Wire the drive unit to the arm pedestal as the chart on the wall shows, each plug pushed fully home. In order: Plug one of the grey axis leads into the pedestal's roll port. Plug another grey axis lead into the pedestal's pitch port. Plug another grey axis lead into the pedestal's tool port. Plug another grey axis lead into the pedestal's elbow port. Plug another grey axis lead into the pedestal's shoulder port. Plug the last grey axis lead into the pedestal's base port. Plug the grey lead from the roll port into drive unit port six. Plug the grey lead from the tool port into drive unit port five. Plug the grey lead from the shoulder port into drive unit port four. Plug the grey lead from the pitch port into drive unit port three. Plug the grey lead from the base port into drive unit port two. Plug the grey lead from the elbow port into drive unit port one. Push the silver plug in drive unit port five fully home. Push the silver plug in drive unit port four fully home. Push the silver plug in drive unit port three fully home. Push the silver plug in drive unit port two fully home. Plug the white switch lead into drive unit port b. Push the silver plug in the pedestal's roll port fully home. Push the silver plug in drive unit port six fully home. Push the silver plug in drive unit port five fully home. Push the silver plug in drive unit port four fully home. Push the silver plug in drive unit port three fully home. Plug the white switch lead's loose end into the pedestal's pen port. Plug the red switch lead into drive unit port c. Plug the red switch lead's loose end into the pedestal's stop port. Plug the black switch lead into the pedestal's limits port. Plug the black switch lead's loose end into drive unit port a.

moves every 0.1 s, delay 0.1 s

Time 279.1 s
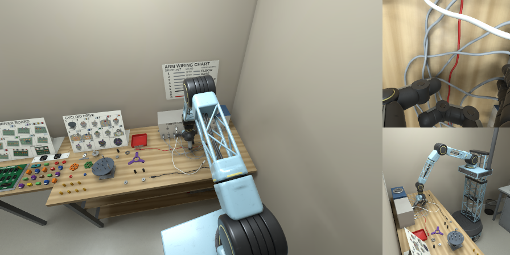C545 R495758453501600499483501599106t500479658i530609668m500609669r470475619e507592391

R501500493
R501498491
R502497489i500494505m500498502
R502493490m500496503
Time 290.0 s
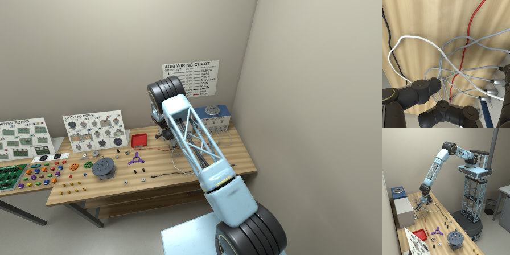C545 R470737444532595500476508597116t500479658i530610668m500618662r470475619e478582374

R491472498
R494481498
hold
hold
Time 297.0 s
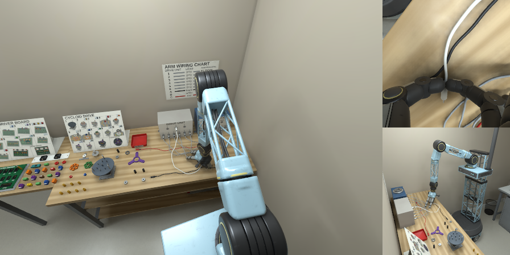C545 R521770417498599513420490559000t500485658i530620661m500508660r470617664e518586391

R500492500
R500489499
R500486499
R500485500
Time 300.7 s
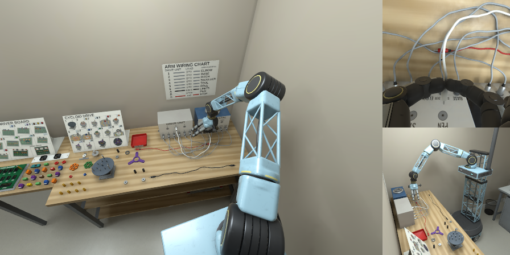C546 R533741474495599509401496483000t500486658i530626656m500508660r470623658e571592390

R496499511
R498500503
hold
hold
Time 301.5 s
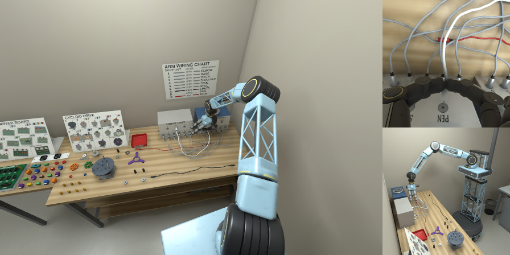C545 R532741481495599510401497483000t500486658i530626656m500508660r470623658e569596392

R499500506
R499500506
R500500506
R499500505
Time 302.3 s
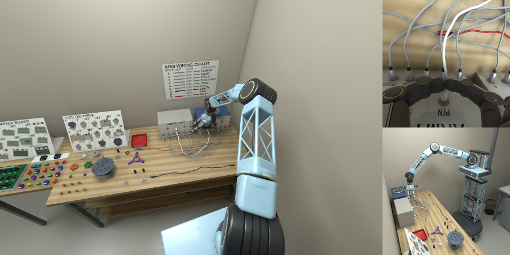C545 R531741484495599509401497483000t500486658i530626656m500508660r470624658e568599393

hold
hold
R500499501t500499500i500499501m500506500r500501499
R500500500t500497500m500508500r500501499
R500502500501497500500t500496500m500509500
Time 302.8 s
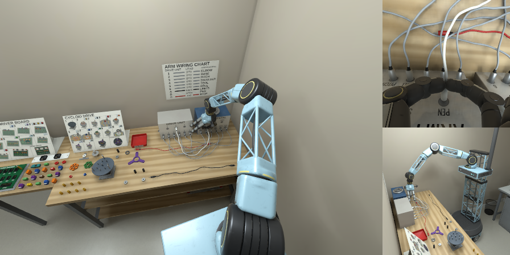C545 R531741484495599510401497483000t500486658i530626656m500510660r470624657e568599393

R500504499501494500500m500505500
R501504499501493500500t500499500m500501500
R501504500501493500500m500499500
Rm500498500
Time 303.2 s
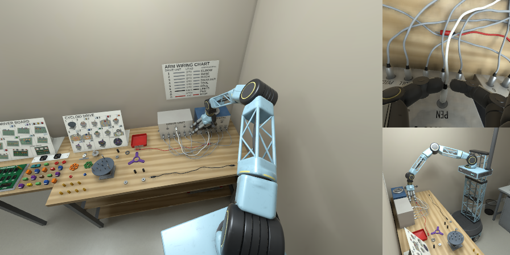C545 R532742484494599510403497476010t500483658i530625657m500516660r470624658e569600393

R500501500
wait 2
R499500500t500503500m500497500r500501499
Rt500505500m500495500
R499501500
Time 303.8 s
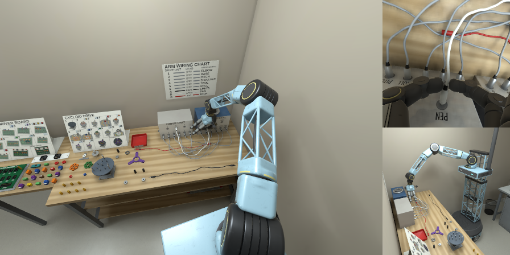C545 R531743484494599511404497473006t500484658i530625657m500513660r470623658e570601393

R499500500t500499500m500495500
R499500500t500503498m500494497r500501499
Rt500510494i500496503m500484490r500498501
R500499502t500517489i500493506m500475482r500495504
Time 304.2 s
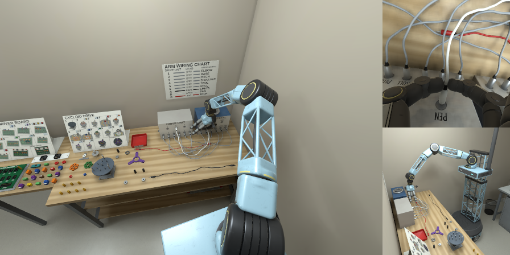C545 R531743484494599511404497473004t500484659i530625657m500511661r470623659e570601393

R501498504t500518488i500493506m500473480r500492506
R499498506i500492506m500474481r500493505
R498498509i500492506r500496503
R497499511i500492506m500474482r500499501
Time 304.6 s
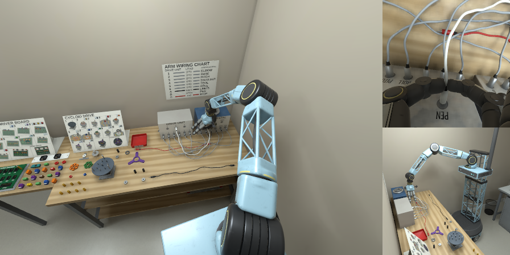C545 R531743485494599511404497474000t500487657i530616664m500510659r470608670e569601394

R497499512i500492505
Ri500492505r500501499
Ri500493504
Ri500492504
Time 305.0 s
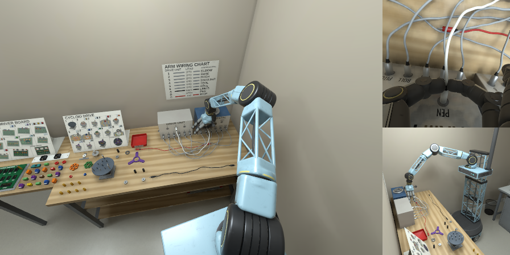C545 R531743487494599511404497474000t500487656i530606671m500510659r470608670e569603394

Rr500497502
Ri500494503r500495503
R498499506t500514492i500499500m500477485r500498501
R499500502t500505496i500511494m500490493r500507495
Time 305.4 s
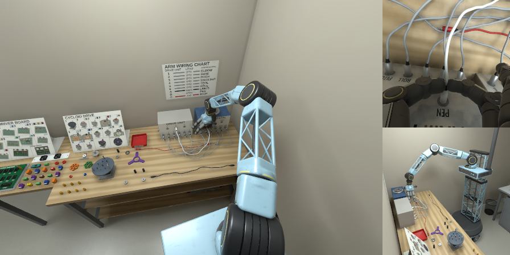C545 R531743487494599511404497474000t500487656i530599674m500510659r470605672e569602394

R499500500500499500500t500493501i500520488m500506499r500513491
Rt500489502i500520487m500511501r500514490
Rt500489502i500514489m500513501r500512490
Rt500492501m500509502r500509492
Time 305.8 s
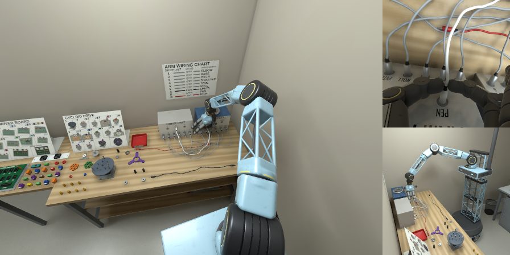C545 R531743486494599512404497473008t500482657i530616664m500514658r470616665e570602393

Rt500497500i500508493m500503501
Ri500507494
R501497499e505500499
R501493498t500501500
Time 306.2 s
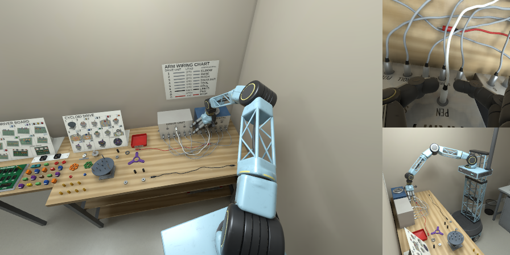C545 R531743486494599511404497473023t500476658i530623658m500522660r470624657e570602393

R502486493
R501480487
R502479477
R502484466
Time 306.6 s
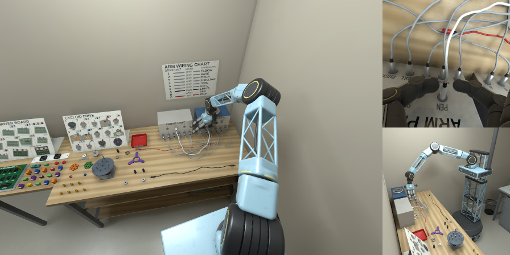C546 R532738484494599511404497473022t500476658i530625657m500522660r470624657e572597391

R498490456
R492491450
R482491451499497500500
R472492458498491500500
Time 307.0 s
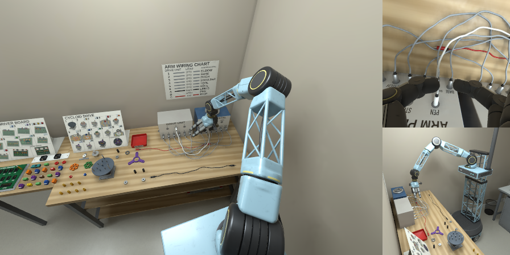C546 R530732465494599512404497473022t500476658i530625657m500522660r470624657e572578384

R462495467498485500500
R456498476498482500500
R453499482498481500500e488504505
R452499485498480500500e487508507
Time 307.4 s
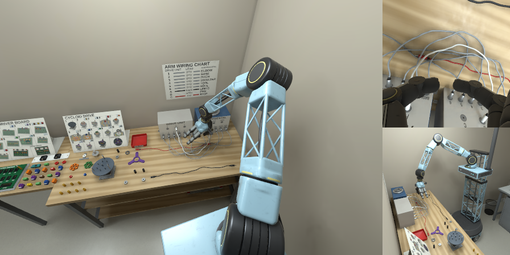C545 R515730452492599509412497454022t500476658i530625657m500522660r470624657e566575384

R452500487498480499500e486510508
R450500489498480499500e482512510
R450501491498481500500e480514511
R450501492498481500500e479515510
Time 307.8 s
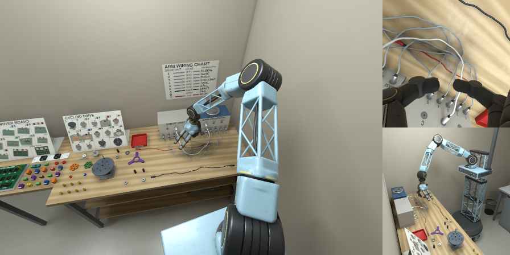C545 R495730447491600504428496430022t500476658i530625657m500522660r470624657e559579388

R450501493498481500500
R450501493498480500500
R450502495499480500500
R450504495499480500500
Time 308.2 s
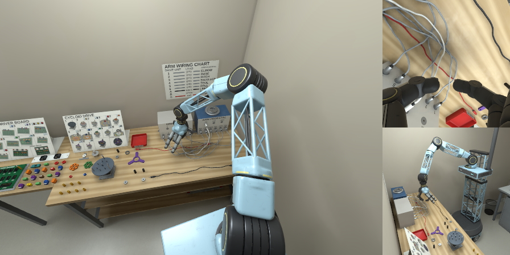C545 R477730444491600499447494415022t500476658i530625657m500522660r470624657e552584391

R449504496499481500500
R450505498498481500500
R450506500499481500500
R450508502499480500500e466532508
